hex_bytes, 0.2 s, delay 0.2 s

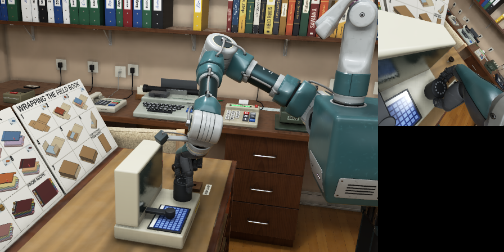R 5 482 961, 0 100 0, -28 0 96, 43, tips 12 16 124, 24 76 125, 6 73 125, -10 43 56, -22 42 51. Camera 579, 1 31 95, 100 -3 0

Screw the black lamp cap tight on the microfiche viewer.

8068028027FE7F77F68407F17E48008018297FF8008297FE800800800800800800
